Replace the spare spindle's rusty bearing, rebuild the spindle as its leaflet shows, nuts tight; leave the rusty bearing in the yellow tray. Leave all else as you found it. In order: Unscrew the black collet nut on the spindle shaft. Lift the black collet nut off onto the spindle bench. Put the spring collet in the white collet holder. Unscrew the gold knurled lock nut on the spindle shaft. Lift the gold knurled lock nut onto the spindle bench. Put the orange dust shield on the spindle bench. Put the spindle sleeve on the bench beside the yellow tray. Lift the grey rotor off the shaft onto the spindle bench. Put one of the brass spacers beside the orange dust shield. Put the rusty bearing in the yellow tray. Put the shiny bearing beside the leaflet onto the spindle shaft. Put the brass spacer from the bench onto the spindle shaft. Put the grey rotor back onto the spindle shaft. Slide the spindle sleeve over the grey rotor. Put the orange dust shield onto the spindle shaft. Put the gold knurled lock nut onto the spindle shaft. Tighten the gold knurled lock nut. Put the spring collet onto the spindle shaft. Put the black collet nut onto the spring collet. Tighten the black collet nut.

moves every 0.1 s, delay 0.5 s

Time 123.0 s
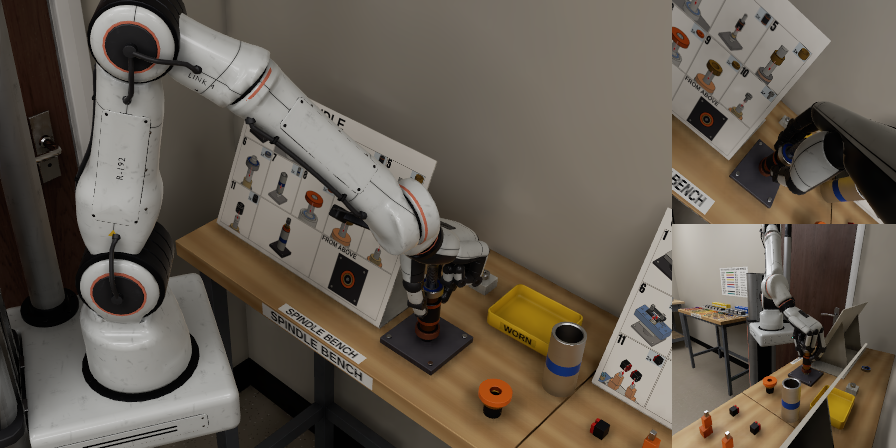C537 R538746530502600503558496582026t522541676i534589678m509590677r486558584l470558576e443617497

R500450499
R500450499
R500456500
R500463499
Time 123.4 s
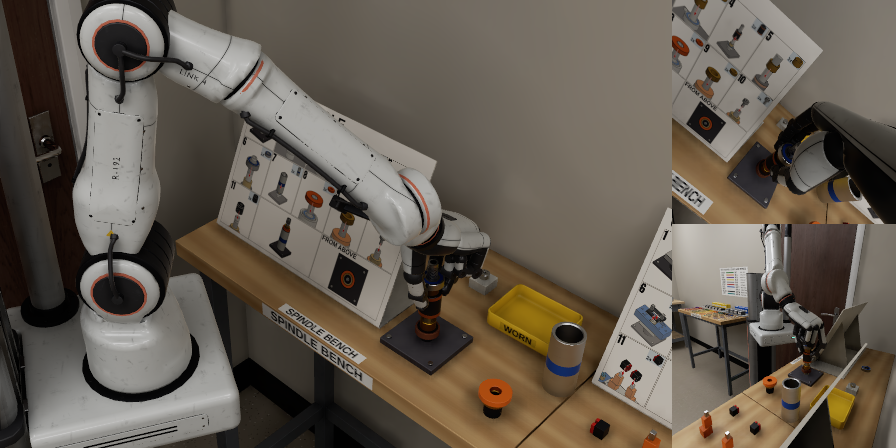C537 R539738530502600503558496582026t522541676i534588678m509590678r486559580l469559573e438616497

R502475492
R506487483
R509503473
R511516466
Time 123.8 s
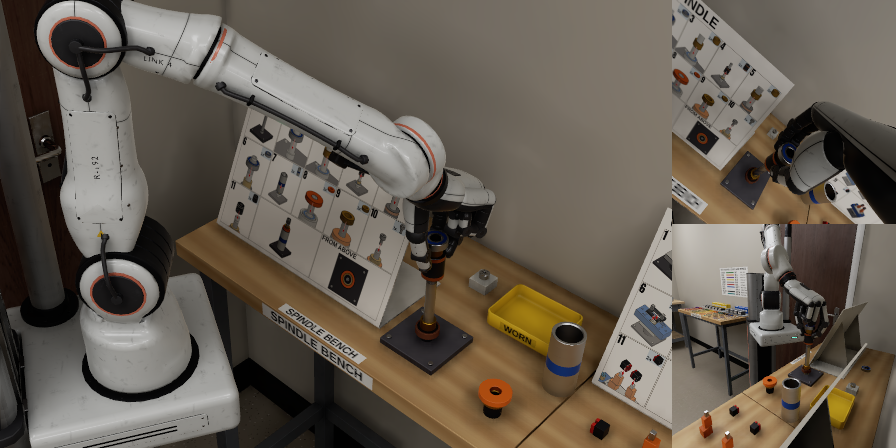C537 R538720530503600503558496582026t522541676i534588678m509590678r486560579l469559572e429616496

R511528465
R511535468
R509540474
R507543478
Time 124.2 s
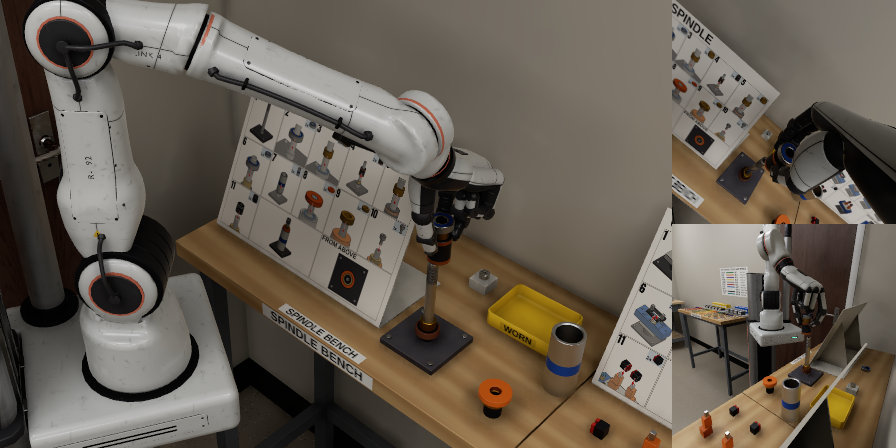C537 R541713523503600503558496582026t522541676i534588678m509590678r486560579l469559572e428616497

R504546484
R502547488
R501542493
R500535496
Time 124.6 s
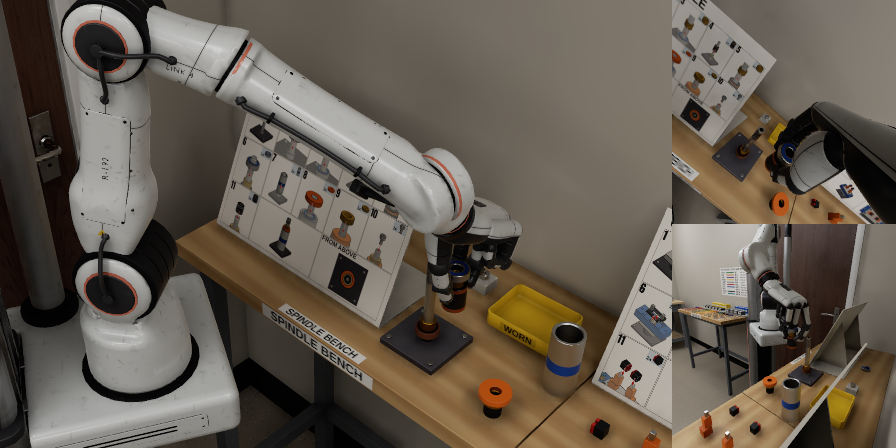C537 R546728510502600504558496582026t522541676i534588678m509590678r486560579l469559572e441617494

R499523498
R499513500
R499505501
R499500501500500499500
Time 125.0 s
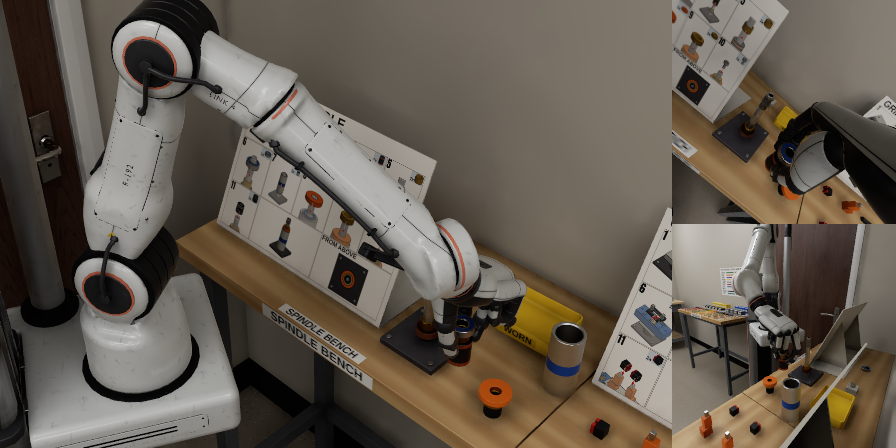C537 R548748504501600504558496582026t522541676i534588678m509590678r486560579l469559572e455620490

hold
hold
R498504500
R497510500t501512497i499494498m500494498
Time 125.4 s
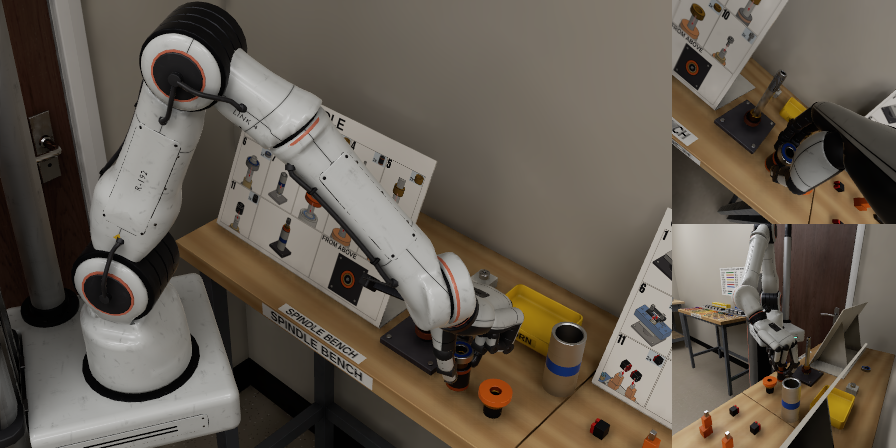C537 R548756504502600503558496582026t522541676i534588678m509590678r486560579l469559572e460622489

R498507500t500504499i500498499m500498499
R499501500t500499500i500501500m500501500
Rt500499500i500501500
Rt500498500i500502500m500502500
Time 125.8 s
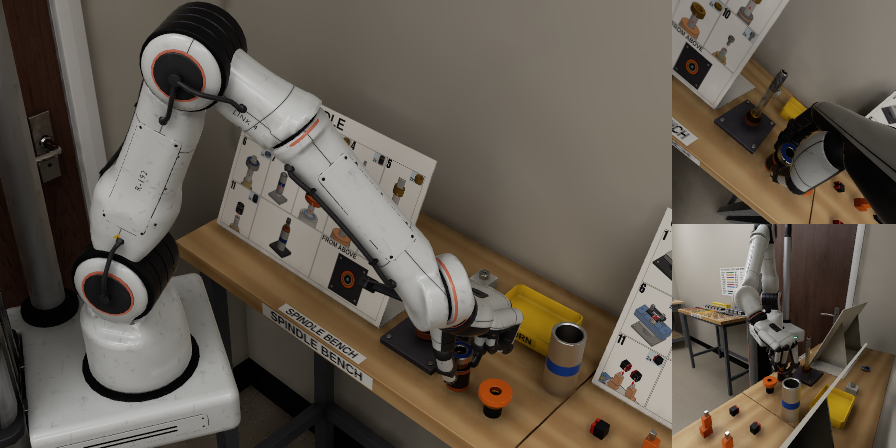C537 R549756504503600503558496582026t522541676i534588678m509590678r486560579l469559572e460622489

Rt500498500i500502500m500502500
Rt500495500i500507500m500506500r500499502l500499502
Rt500491500i499512500m500510500r500496504
Rt500493500r500498509l501497507
Ri500505500m500505500r500499506l501498505
